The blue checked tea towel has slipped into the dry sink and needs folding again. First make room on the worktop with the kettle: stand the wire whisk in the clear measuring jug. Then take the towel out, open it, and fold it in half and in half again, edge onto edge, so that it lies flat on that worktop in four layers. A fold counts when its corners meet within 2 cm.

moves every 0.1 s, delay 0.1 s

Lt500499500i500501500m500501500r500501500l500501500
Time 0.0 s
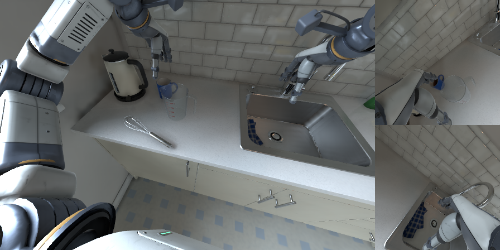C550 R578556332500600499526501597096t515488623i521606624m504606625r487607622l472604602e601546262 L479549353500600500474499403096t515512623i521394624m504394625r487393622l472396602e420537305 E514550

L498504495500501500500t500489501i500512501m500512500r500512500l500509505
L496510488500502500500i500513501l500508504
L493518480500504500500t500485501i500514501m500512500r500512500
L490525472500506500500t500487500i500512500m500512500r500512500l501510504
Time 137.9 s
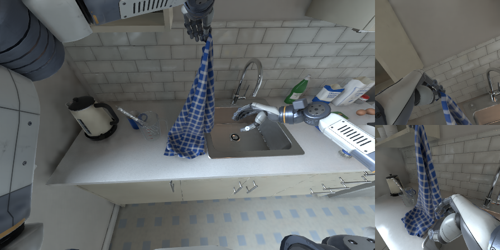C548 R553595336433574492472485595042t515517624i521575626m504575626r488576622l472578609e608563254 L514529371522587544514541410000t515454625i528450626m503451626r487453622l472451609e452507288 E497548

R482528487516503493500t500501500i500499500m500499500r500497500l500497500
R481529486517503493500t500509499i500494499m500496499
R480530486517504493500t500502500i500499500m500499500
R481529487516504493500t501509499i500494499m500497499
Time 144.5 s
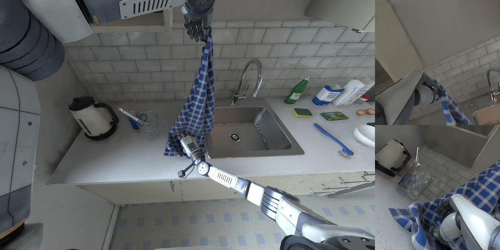C548 R492648349467570564468428562034t515522624i521572625m504572625r488573622l472575609e565605266 L514529371522587544514541410000t515454625i528450626m503451626r487453622l472451609e452507288 E497548

R500500500
hold
R499500500r500496500l500496500
R497500500t500505500i500498500m500499500r500494500l500494500
R495500500t500502500i500497500m500498500r500498500l500498500
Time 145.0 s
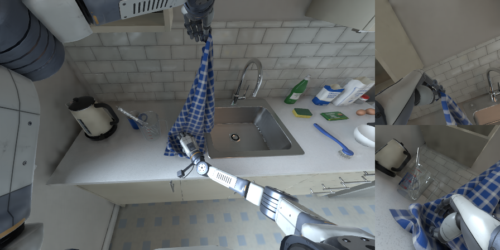C548 R491648349467570564468428562034t515522624i521572625m504572625r488571622l472573609e564605266 L514529371522587544514541410000t515454625i528450626m503451626r487453622l472451609e452507288 E497548

R494501500t500507499i500497500r500497500l500497500
R494501500t500499500i500499500r500502500l500501500
Rt500507499i500497500m500498500r500497500l500496500
R499500500t500497501i500500501m500499500r500502500l501502500
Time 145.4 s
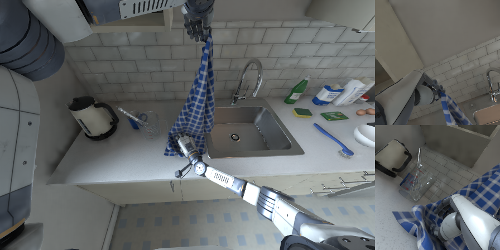C548 R488648349467570564468428562027t515527624i521569625m504569625r488568622l472570609e562606266 L514529371522587544515541410000t515454625i528450626m503451626r487453622l472451609e452507288 E497548

Rt500498501i500501500
Rt500501501i500495500m500495500r500494500l500494500
Rt500504500r500494500l500495500
Rt500505500i500495500m500495500l500495500
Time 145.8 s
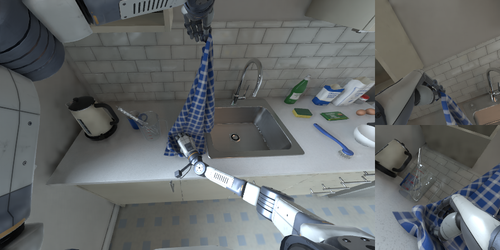C548 R489648349467570564468428562024t515527624i521566625m504567625r488566622l472568610e562606266 L514529371522587544514541410000t515454625i528450626m503451626r487453622l472451609e452507288 E497548

Rt500505500i500495500m500495500r500494500l500494500
Ri500495500m500495500r500494500
Rt500504500i500495500m500495500r500494500l500494500
Rt500504500i500495500m500495500r500494500l500494500
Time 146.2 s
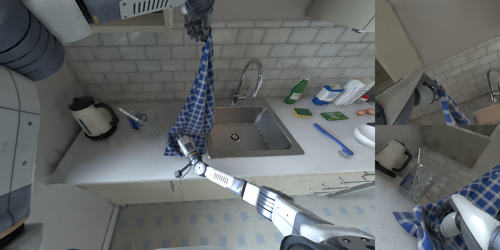C548 R488648349467570564468428562011t515533624i521559625m504560625r488558622l472560610e562606266 L514529371522587544514541410000t515454625i528450626m503451626r487453622l472451609e452507288 E497548

Rt500505500i500495500m500495500r500494500l500494500
Rt500505500i500495500m500495500r500494500l500494500
Rt500505500i500494500m500495500r500494499l501493499
Rt500505500i500494500m500495500r500495499
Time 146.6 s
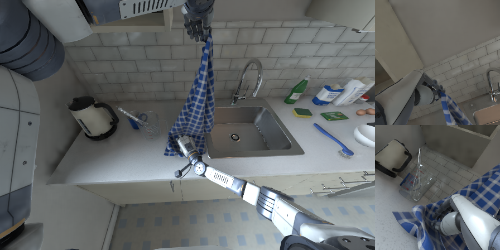C548 R488648349467570564468428562001t515538624i521554626m504554625r488552622l472554610e562606266 L514529371522587544514541410000t515454625i528450626m503451626r487453622l472451609e452507288 E497548

Rt500505500i500494499m500495500
Rt500506500i500494498m500495500r500498500
Rt500507500m500495500l500499500
Ri500498499m500498499
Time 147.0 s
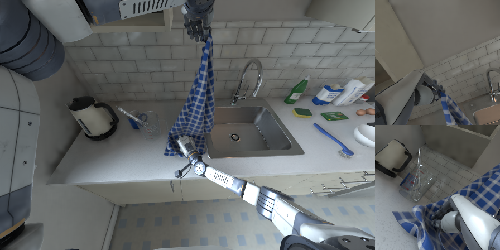C548 R488648349467570564468428562000t515540626i521550626m504550626r488547621l473550609e562606266 L514529371522587544514541410000t515454625i528450626m503451626r487453622l472451609e452507288 E497548

Rt501512495i499493497m500496497
Rt501523491i498487495m501492496
R501497499t502528488i498483493m501490495
R502491498
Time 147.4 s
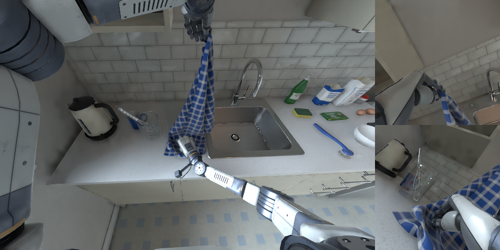C548 R489647349467570564468428562000t516542625i520551626m504549626r488547621l473549609e562606266 L514529371522587544514541410000t515454625i528450626m503451626r487453622l472451609e452507288 E497548

R503487497
R504486496
R504486496
R504485497
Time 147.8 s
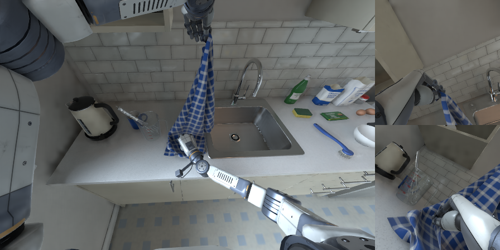C548 R490642348467570564468428562000t515544625i521551626m504547626r488547621l473549609e565606265 L514529371522587544514541410000t515454625i528450626m503451626r487453622l472451609e452507288 E497548

R504485497
R504486497
R502490498
R501495499
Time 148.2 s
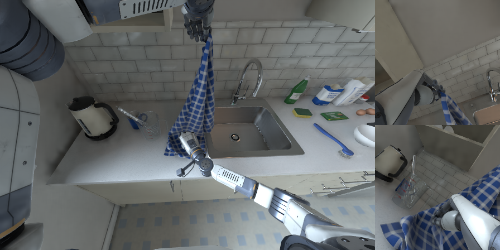C548 R492636346467570564468428562000t515544625i521551626m504547626r488547621l473549609e570604264 L514529371522587544514541410000t515454625i528450626m503451626r487453622l472451609e452507288 E497548

hold
hold
hold
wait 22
R505497499501496499500 L497495497
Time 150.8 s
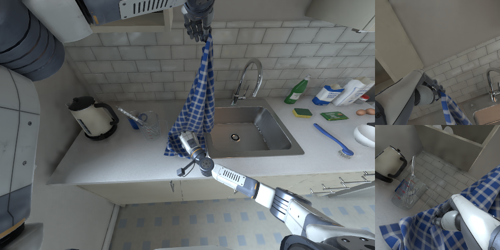C548 R492635346467570564468428562000t515544625i521551626m504547626r488547621l473549609e570604264 L514529371522587544514541410000t515454625i528450626m503451626r487453622l472451609e452507288 E497548

R510494498501492498500 L493489493
R516490496502489497500 L489482489500500501500
R519488494502486495500 L487479487499501502500
R521486494501484493500 L486477486
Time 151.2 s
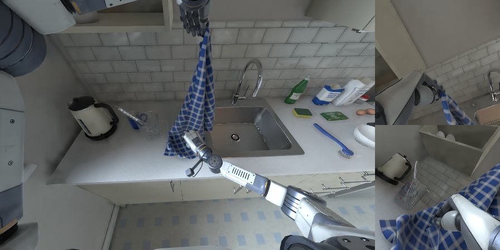C548 R497632345462570560458428555000t515544625i521551626m504547626r488547621l473549609e577600265 L511523367521588544514541410000t515454625i528450626m503451626r487453622l472451609e449505286 E497548

R521485494501484493500 L485477486
R522485494501484492500 L484476485499500501500
R523486493500484491500 L484474485
R523484494500484490500 L484474484500500502500e490489486
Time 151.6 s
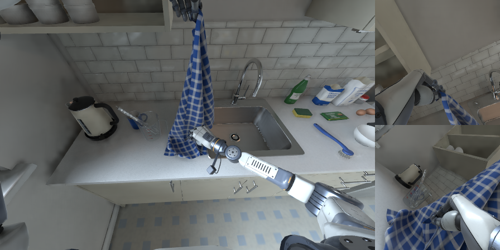C548 R506626342456574551437434542000t515544625i521551626m504547626r488547621l473549609e589591264 L504513361520588542513540409000t515454625i528450626m503451626r487453622l472451609e443501282 E497548

R523484493500485490500 L483473484e491489486
R524482494500485490500 L482473484499500501500e491491487
R524482494499485490500 L481473483499501501500
R523477495496488492500 L477476483499501502500
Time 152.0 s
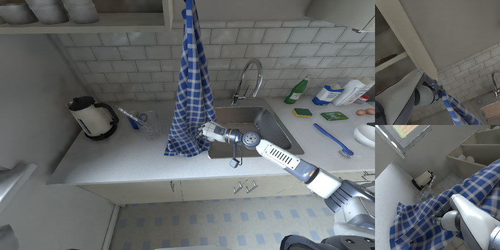C548 R516618338458581541420446525000t514545625i521551626m505545624r488547621l473549609e596584263 L496501354518589542512540409000t515454625i528450626m503451626r487453622l472451609e439497276 E497548

R521472496493492496500m500496498 L472482482
R516465498490498502500 L465491483499500501500
R512461501488504507500 L460500485499500502500
R510459502486507509500 L458503486e466507484
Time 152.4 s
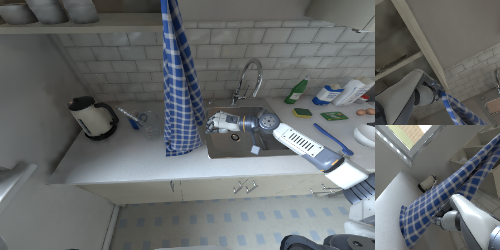C548 R525605336456586528417450524000t514545625i521551626m504544624r488547621l473549609e601575264 L482495347517590541510540409000t515454625i528450626m503451626r487453622l472451609e430496271 E497548

R510458502486507510500 L458503485499500502500e467509482
R510459501487506510500t500498500i501500500m500506502r500504500l500504500 L459503485e469511484
R510459501487506509500t500498499 L459504486499501501500e471513485
R510460501486507509500t500498499i501501500m499506501 L459504486499501502500
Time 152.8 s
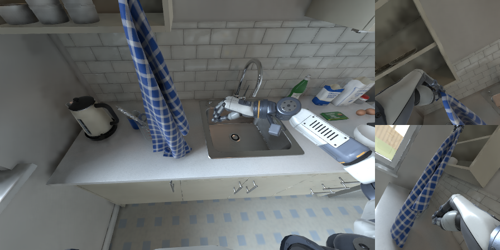C548 R529584336445582514430445545000t515542625i521551626m504547625r488550621l473551609e604566263 L462497339515590540509540409000t515454624i528450626m503451626r487453622l472451609e412502263 E497548

R510459501486507509500 L458505485
R509461500487506509500t500503499i500501500 L459505485499500502500
R507462498488506509500i500501500 L459507486
R506464497488506508500t501505499i500501500m501499500 L460510487499500502500
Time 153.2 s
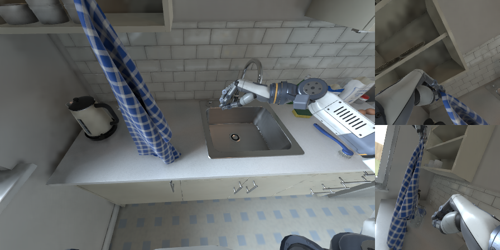C548 R532568336435576505442446561000t514540625i521550625m503551625r488551621l473553609e606562263 L445499334513591540508539408000t515454624i528450626m503451626r487453622l472451609e403507258 E497548

R504466495488506508500 L460511487e481520482
R503468494488506508500t501504499e504486495 L460513487499501501500e482520481
R502469493489506508500t501503499 L461514487499501502500
R501471492489505507500 L461515487
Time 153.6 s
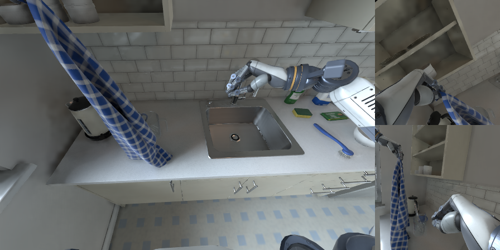C548 R534553333426568499454452575000t514540625i521549625m504550625r488551621l473553609e608557261 L428504328511591539506539408000t515454624i528450626m503451626r487453622l472451609e394517250 E497548

R499473490489505507500 L461517488
R498474489490505507500 L462519488499500502500
R498474488491505507500 L462520488
R498475488491505507500 L463519488
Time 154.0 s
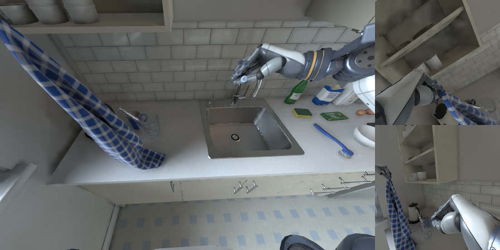C548 R533540329419559495466460585000t514540625i521549625m504550625r488551621l473553609e609552258 L410512323509592538505538408000t515453624i528450626m503451626r487453622l472451609e388528244 E497548

R497475488490505507500 L463520488499500501500
R497477489491504506500 L465518489499500502500
R498479490491504506500 L468517490
R499484492493503505500 L475513493
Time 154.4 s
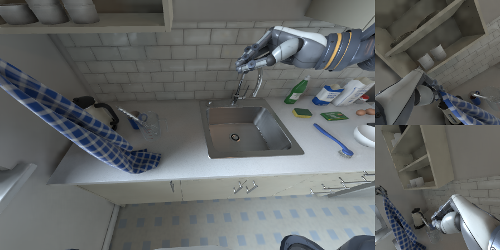C548 R532529323413549494475469592000t514540625i521549625m504550625r488551621l473553609e610549256 L394520318508592538504537407000t515453624i528450626m503451626r487453622l472451609e386537238 E497548

R499488494495502503500 L482509495500500501500
R499494497 L492504497
hold
L500500500
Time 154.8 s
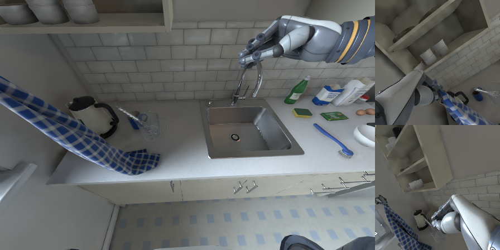C548 R531525321411546493479474594000t514540625i521549625m504550625r488551621l473553609e610548255 L388524316507592538504537407000t515453624i528450626m503451626r487453622l472451609e385542235 E497548

hold
hold
R500500500500501501500 E510500
E534499
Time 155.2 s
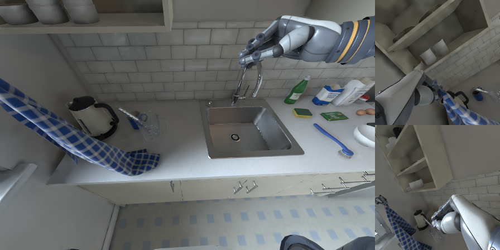C548 R531525321411545493479474594000t514540625i521549625m504550625r488551621l473553609e610548255 L388524316507592538504537407000t515453624i528450626m503451626r487453622l472451609e385542235 E497548

R501500500500500500500 E563498
E580498
E576498
E551498
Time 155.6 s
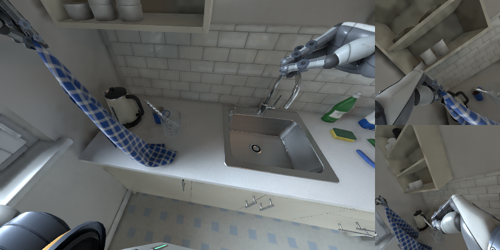C548 R553525310412545516504474596000t514540625i521549625m504550625r488551621l473553609e613548225 L413524341516592535480537409000t515453624i528450626m503451626r487453622l472451609e390542264 E512548

hold
hold
hold
hold
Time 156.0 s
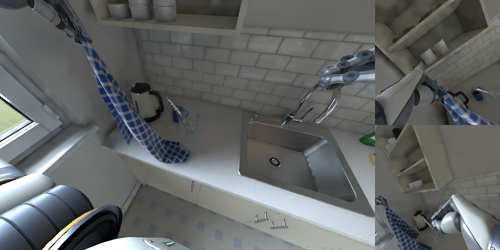C547 R563525302415545528517474595000t514540625i521549625m504550625r488551621l473553609e611548210 L429524351521592532468537413000t515453624i528450626m503451626r487453622l472451609e395542278 E520548

hold
Rt500503499i501502501
hold
hold
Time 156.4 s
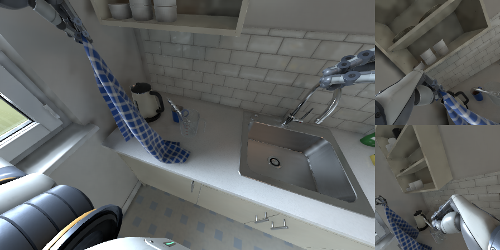C547 R563525302415545528517473595000t514540625i522550626m504550625r488551621l473553609e611548210 L429524351521592532468537413000t515453624i528450626m503451626r487453622l472451609e395542278 E520548

Rt501504499
hold
Rt500504499
Ri499499499
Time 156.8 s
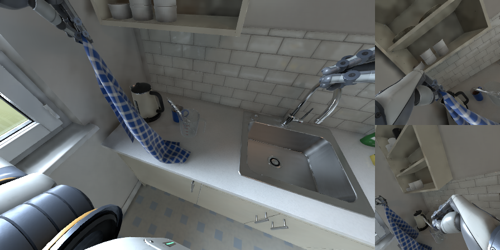C547 R563525302415545528517474595000t514541624i522551626m504550626r488551621l473553609e611548210 L429524351521592532468537413000t515453624i528450626m503451626r487453622l472451609e395542278 E520548

Rt500503499
hold
hold
hold
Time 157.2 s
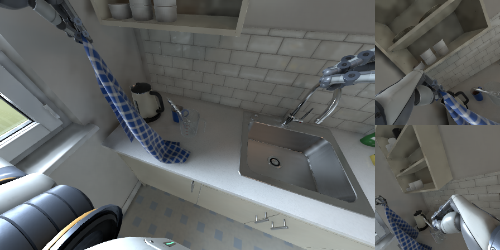C547 R563525302415545528517474595000t513541624i521549625m504550626r488551621l473553609e611548210 L429524351521592532468537413000t515453624i528450626m503451626r487453622l472451609e395542278 E520548

hold
hold
hold
hold
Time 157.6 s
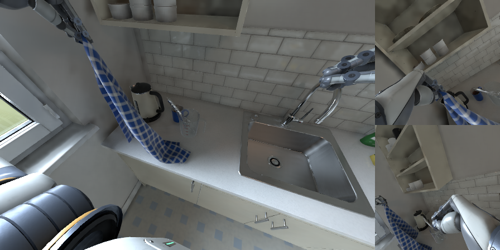C547 R563525302415545528517474595000t513541624i521549625m504550626r488551621l473553609e611548210 L429524351521592532468537413000t515453624i528450626m503451626r487453622l472451609e395542278 E520548

hold
hold
hold
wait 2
Rt501503499
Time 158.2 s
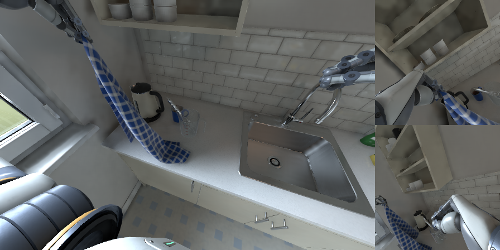C547 R563525302415545528517474595000t513541624i521549625m504550626r488551621l473553609e611548210 L429524351521592532468537413000t515453624i528450626m503451626r487453622l472451609e395542278 E520548

hold
hold
hold
hold
